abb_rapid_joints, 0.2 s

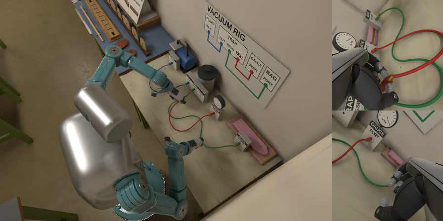R joints 29 21 -38 138 1 -107 42, 431 -127 93, 12 0 -99, 99 2 12, 14, tips 17 26 106, 17 68 108, 6 43 74. L joints 95 55 -101 114 67 -42 6, 508 174 80, 17 11 -98, -52 85 0, 4, tips 17 -33 106, 18 -59 108, 7 -44 66. Torso joints 276. Base. Camera 172 -425 1179, 19 46 -87, 88 -48 -6
T_ROB_R: MoveAbsJ [29.4,20.6,-37.7,138.2,1.5,-106.8,41.9], vmax, fine, tool0;
T_ROB_R: g_MoveTo 14.3;
T_ROB_R: Set_thumb [16.8,26.4,106.0];
T_ROB_R: Set_index [17.1,67.9,107.6];
T_ROB_R: Set_middle [6.5,43.4,74.0];
T_ROB_L: MoveAbsJ [95.0,54.6,-101.0,113.6,66.5,-42.0,5.9], vmax, fine, tool0;
T_ROB_L: g_MoveTo 4.1;
T_ROB_L: Set_thumb [17.4,-32.7,106.1];
T_ROB_L: Set_index [18.5,-59.2,107.6];
T_ROB_L: Set_middle [6.5,-44.4,66.4];
Set_torso [276.1];
Set_base [0.0,0.0,0.0];

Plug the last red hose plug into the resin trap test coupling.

T_ROB_R: g_MoveTo 13.9;
T_ROB_R: Set_thumb [16.8,26.0,106.2];
T_ROB_R: Set_index [17.7,68.4,107.6];
T_ROB_R: Set_middle [6.5,43.3,73.4];
T_ROB_L: MoveAbsJ [95.3,52.8,-101.5,109.4,74.4,-39.6,-5.5], vmax, fine, tool0;
T_ROB_L: g_MoveTo 1.5;
T_ROB_L: Set_thumb [17.2,-34.0,105.0];
T_ROB_L: Set_index [19.1,-55.4,105.8];
T_ROB_L: Set_middle [6.5,-44.4,66.3];
